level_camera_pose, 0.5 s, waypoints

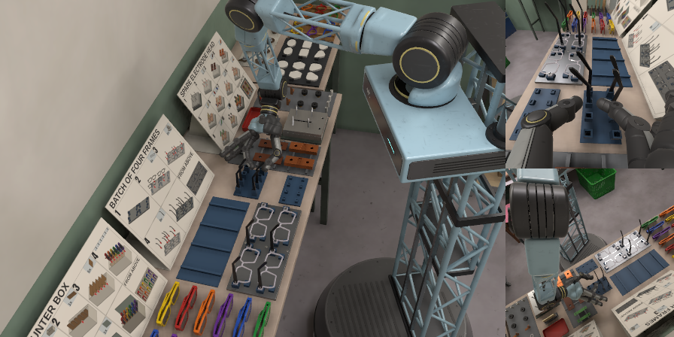R -68 1304 1321, -23 57 -79, -96 0 28, 24, tips 0 -25 176, 30 125 157, 0 22 178, -30 123 158. Camera 1390, -5 71 71, 100 7 0
R483826580477557421404500528024t500500500i500500500m500500500r500500500

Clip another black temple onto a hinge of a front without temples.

R481830574477557421404500528024m500501500r500502498
